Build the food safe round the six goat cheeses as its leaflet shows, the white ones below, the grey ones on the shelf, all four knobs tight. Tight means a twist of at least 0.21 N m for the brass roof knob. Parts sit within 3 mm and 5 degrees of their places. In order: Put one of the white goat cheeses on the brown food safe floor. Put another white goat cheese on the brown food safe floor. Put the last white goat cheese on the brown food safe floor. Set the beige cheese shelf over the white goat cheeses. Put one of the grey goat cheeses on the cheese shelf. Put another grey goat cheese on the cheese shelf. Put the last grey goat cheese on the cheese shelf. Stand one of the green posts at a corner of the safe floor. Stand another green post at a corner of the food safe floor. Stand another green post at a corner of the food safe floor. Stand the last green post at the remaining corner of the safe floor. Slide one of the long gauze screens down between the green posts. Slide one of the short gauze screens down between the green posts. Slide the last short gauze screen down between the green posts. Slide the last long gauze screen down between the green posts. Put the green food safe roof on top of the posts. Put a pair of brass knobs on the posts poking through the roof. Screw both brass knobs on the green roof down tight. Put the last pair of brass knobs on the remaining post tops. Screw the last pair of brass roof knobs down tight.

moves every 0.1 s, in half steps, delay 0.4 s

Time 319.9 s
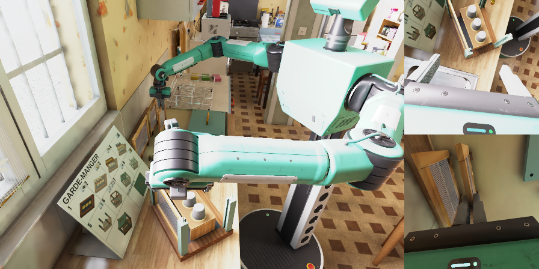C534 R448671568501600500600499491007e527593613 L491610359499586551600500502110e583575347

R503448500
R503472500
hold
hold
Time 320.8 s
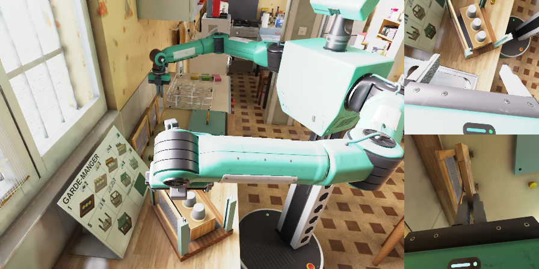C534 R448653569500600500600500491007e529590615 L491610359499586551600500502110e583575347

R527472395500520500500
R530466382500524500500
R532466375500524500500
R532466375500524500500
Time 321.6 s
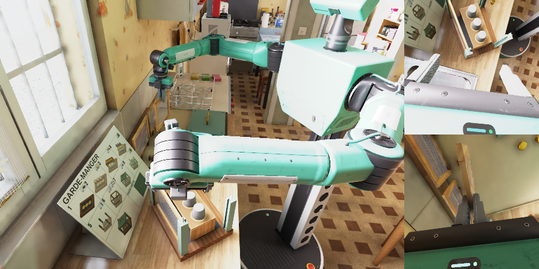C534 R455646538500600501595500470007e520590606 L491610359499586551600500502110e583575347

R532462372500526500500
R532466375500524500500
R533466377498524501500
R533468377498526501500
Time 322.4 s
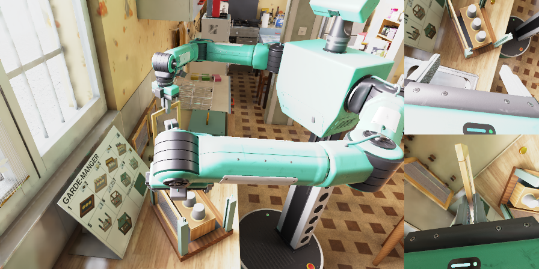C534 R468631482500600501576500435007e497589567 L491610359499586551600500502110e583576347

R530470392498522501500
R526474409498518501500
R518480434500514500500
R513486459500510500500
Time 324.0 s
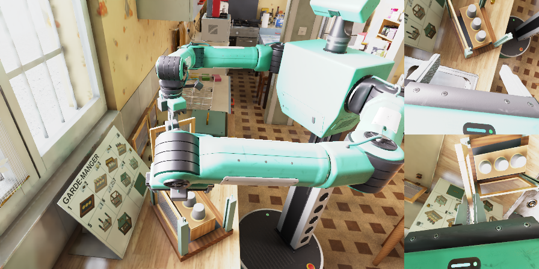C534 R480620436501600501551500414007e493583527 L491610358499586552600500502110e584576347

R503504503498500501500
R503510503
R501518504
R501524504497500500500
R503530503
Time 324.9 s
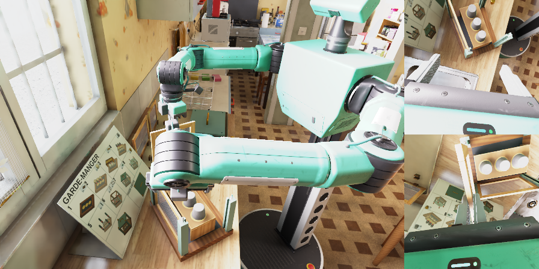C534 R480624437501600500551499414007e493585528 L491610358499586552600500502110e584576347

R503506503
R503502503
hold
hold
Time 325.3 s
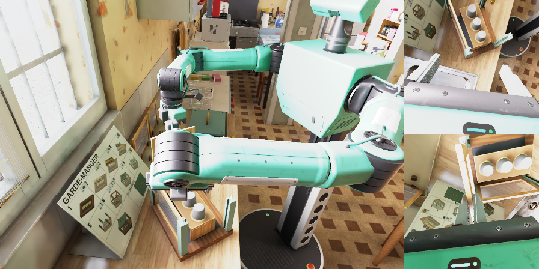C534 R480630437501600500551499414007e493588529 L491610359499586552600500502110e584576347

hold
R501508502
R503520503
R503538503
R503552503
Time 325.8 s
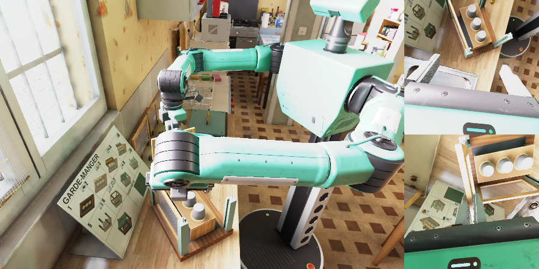C534 R480631437501600500551499414007e493589529 L491610358499586552600500502110e584576347

R501564502
R501566502500498500500
R503566503
R504566502
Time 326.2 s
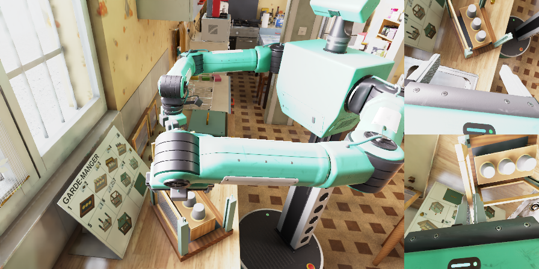C534 R480639437501600500551499414007e493593530 L491610358499586552600500502110e584576347

R503564503
R503560503
R503552503500500500500
R503542503
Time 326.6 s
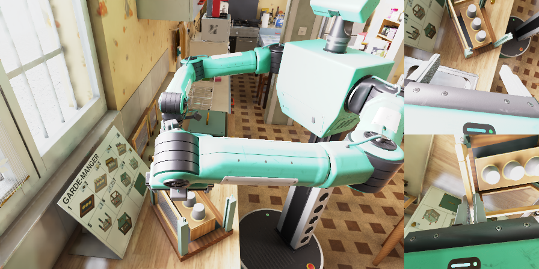C534 R480653437501600500552499415007e494600530 L491610359499586552600500502110e584576347

R501532502
R501524502
R501514502
R503508503
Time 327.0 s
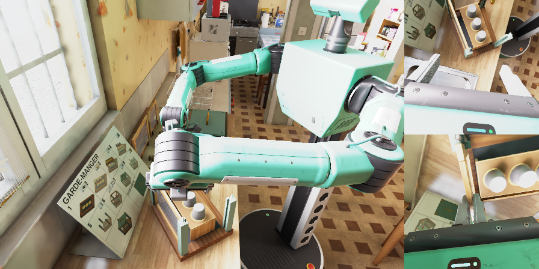C534 R480665437501600500552499415007e495605530 L491610359499586552600500502110e584576347

hold
hold
R503502503500500500517
hold
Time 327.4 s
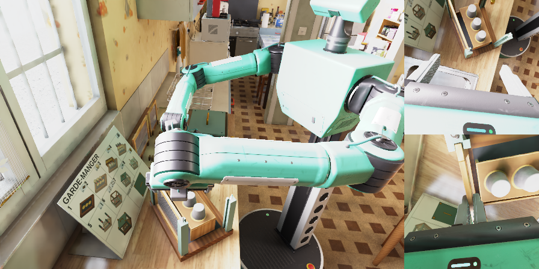C534 R480669437501600500552499415007e495607529 L491610358499586552600500502110e584576347

hold
hold
R501492502
R501486502
R501472504
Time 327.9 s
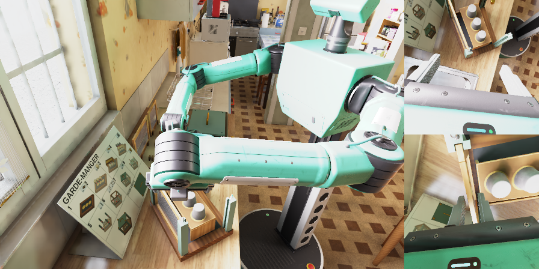C534 R480669437501600500552500415024e496608529 L491610358499586552600500502110e584576347

R500458510500498500500
R498450525500496500508
R492450548500490500500
R488458574500484500500
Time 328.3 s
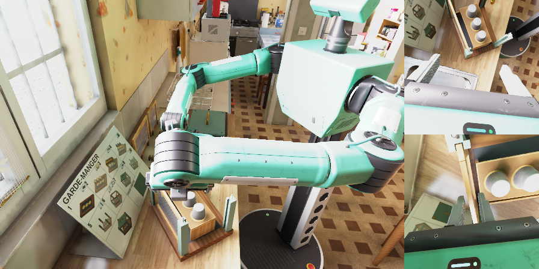C534 R480668437501600500552500415024e495607529 L491610359499586552600500502110e584576347

R482470601500480500500
R479482616500476500500
R478486624500474500500
R479488626500474500500
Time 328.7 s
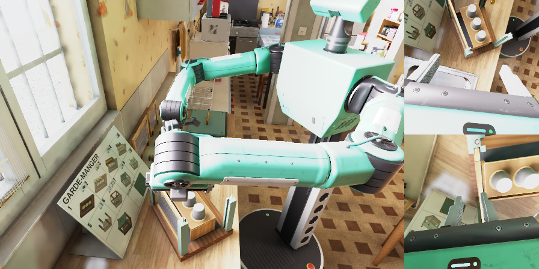C534 R478657446501600500558500419032e494601539 L491610358499586552600500502110e584576347

R479490626500474500500
R478490624500474500500
R478488624502474499500
R478488627502474499500
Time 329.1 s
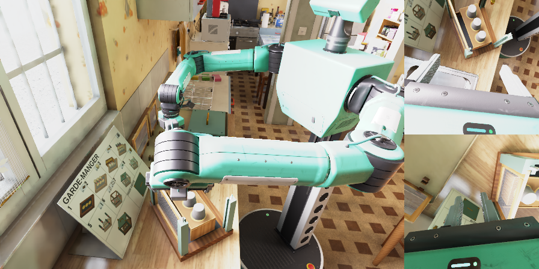C534 R474654468500600500570500429032e495599556 L491610359499586552600500502110e584576347

R478488627500474500500e544480588
R478488624500474500500
R479488623501474502500
R479490626503474500500
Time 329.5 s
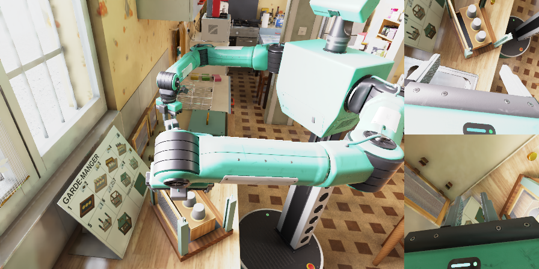C534 R468652497500600500584499446032e504596584 L491610359499586552600500502110e583576347

R479488623502474499500
R478488624500474500500
R478488624500472500500
R480488617500474500500
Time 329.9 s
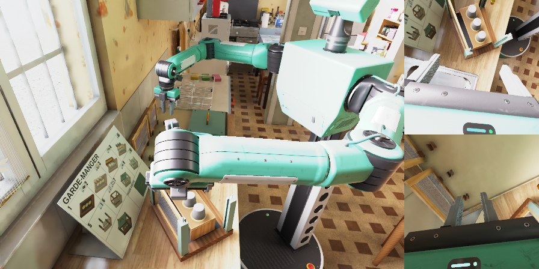C534 R463650524500600500593500463032e516592602 L491610359499586551600500502110e583576347

R484490601501478502500
R488492580501484502500
R492494556503488500500
R496494529502492499500
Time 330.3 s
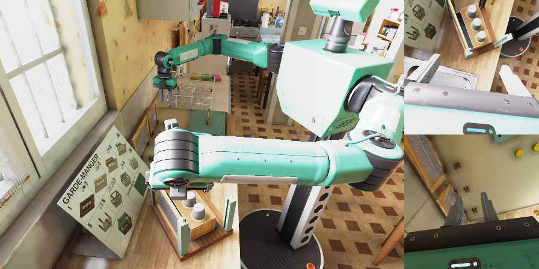C534 R458648547500600499598500479032e525590612 L491610359499586551600500502110e583576348

hold
R503496500
hold
hold
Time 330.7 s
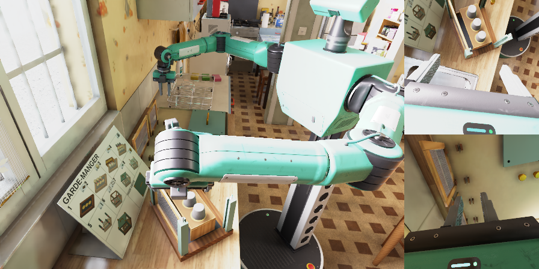C534 R455647562500600500600500490032e531589617 L491610359499586551600500502110e583576348

hold
hold
R505496496
hold
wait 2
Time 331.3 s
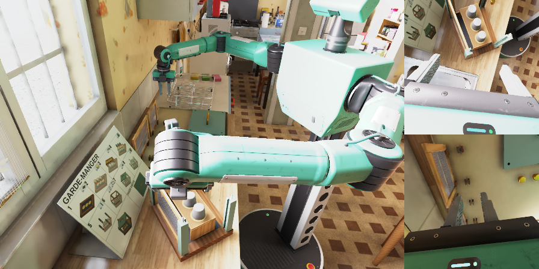C534 R455647563500600500600500491032e532589618 L491610359499586551600500502110e583576348

R493502501
R479508507
R463518512
R450524518
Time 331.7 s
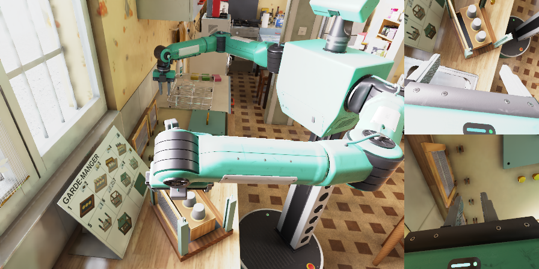C534 R455647563500600500600500491032e532589618 L491610359499586551600500502110e583576348

R441528520e462506466
R438530520
R447532518
R460538515
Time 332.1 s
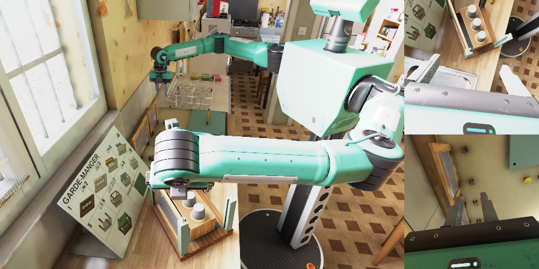C534 R449650565501600500600499491032e529590616 L491610359499586551600500502110e583576348

R476544509
R490548503500500503500
R500546500
R503544500
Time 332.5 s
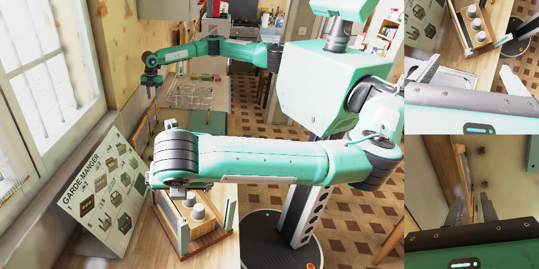C534 R436657569501600500600499491032e522592609 L491610359499586551600500502110e583576348

R504538499
R504530499
R503518497
R504512499
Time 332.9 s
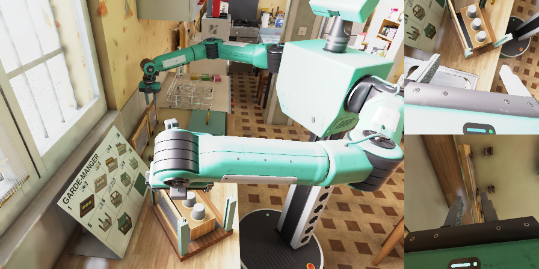C534 R434668570500600499600500491032e520595606 L491610359499586551600500502110e583576347

hold
hold
R502496499501500502468
hold
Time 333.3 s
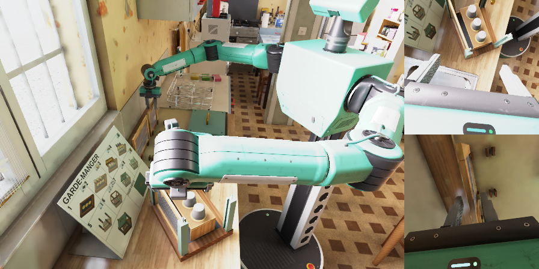C534 R434674570500600499600500491032e519597605 L491610359499586551600500502110e583576348

hold
hold
R500496500
R500488500
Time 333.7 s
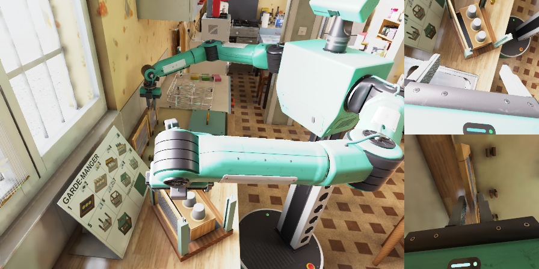C534 R434675570499600500600501491011e519597605 L491610359499586551600500502110e583576348

R500476500
R500456500
R502438499
R502424499
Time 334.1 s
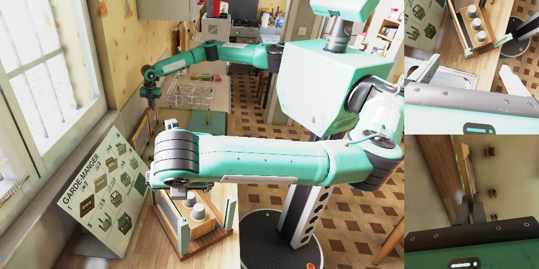C534 R434675570501600500600499491008e519597605 L491610359499586551600500502110e583576348

R502420499
R504434499
R503454497
R502476499
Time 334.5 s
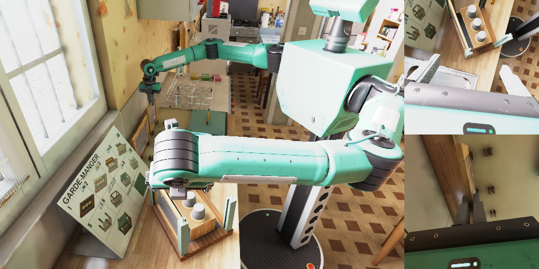C534 R434663570499600500600501491007e520594607 L491610359499586551600500502110e583576348

hold
hold
hold
R515488490
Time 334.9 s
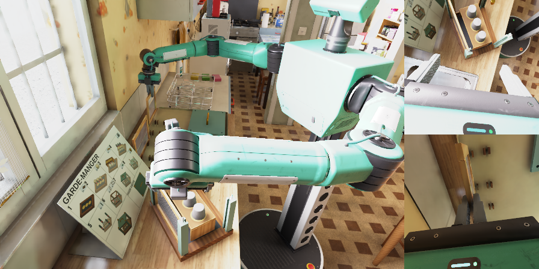C534 R434653570499600500600501491007e521592608 L491610359499586551600500502110e583576348

R528478480
R545466466
R560454456
R575442443
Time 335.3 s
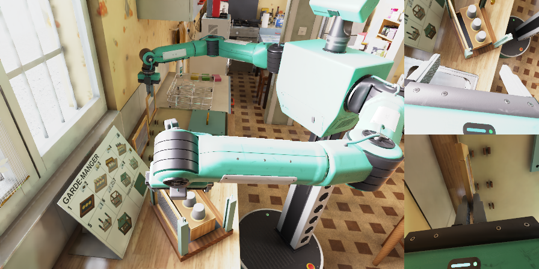C534 R434653569499600500600501491007e521592608 L491610359499586551600500502110e583576348

R586434435499502498500
R591432431e510480512
R592430429
R592430429499502498500
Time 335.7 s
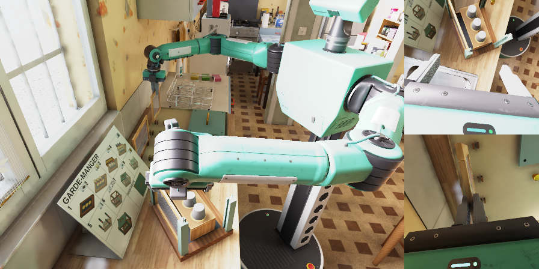C534 R446644561499600500600501491007e525589612 L491610359499586551600500502110e583576348

R591432431499506498500
R589432432499508498500
R591434428500510500500
R587440423500514500500
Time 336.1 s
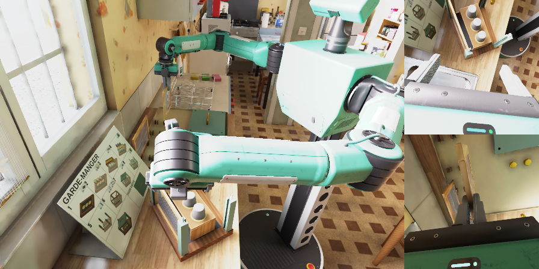C534 R462632548499600500600501490007e528586615 L491610359499586551600500502110e583576348

R582448414499516498500
R572462405499518498500
R566476394499520498500e436482428
R558486385500520500500
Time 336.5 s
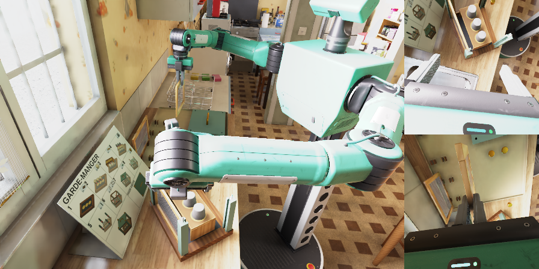C534 R483618532499600500598501482007e526584613 L491610359499586551600500502110e583576348

R554494383500518500500
R553498379499520498500
R553498379499520498500
R554498380500520500500e444482378
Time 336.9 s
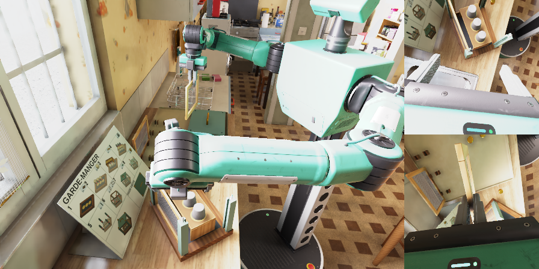C534 R496612511499600500595501469007e513581599 L491610359499586551600500502110e583576348

R554498380500520500500
R553496382497520500500
R550498381497520500500
R542500380498520501500
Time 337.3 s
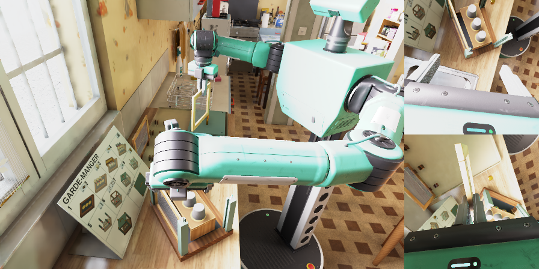C534 R507612485500600501589501455007e500578575 L491610359499586551600500502110e583576348

R530502379500520500500
R516506378500520500500
R505508377498520501500
R493510379498518501500
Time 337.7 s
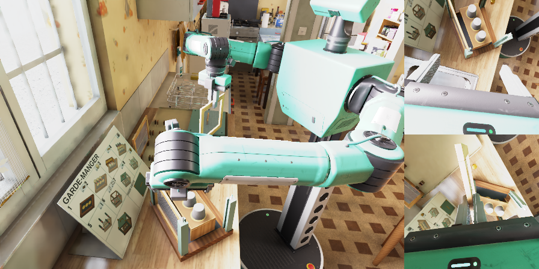C534 R516612463500600501583500444007e494576555 L491610359499586551600500502110e583576347

R487512376497520500500
R482514377497520500500
R481512376498520501500
R481512379500520503500
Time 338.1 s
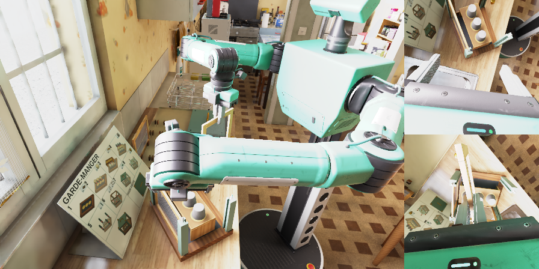C534 R518614433500600502573501431007e494574522 L491610358499586552600500502110e584576347

R482512380498520501500
R484510392497516503500
R485508409497514503500
R488506438498512501500
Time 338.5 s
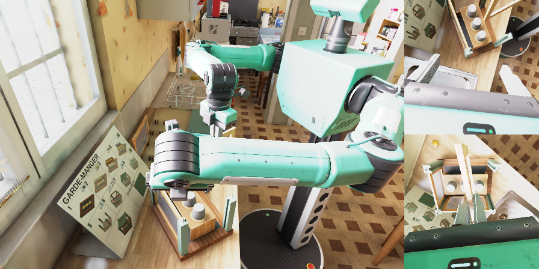C534 R514617406501600502562501421007e502574498 L491610358499586552600500502110e584576347

R490502462498508501500
R493500485
hold
hold
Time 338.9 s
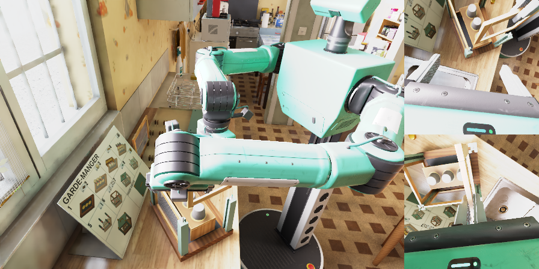C534 R512619387501600501553501415007e510575482 L491610358499586552600500502110e584576347

hold
hold
hold
hold
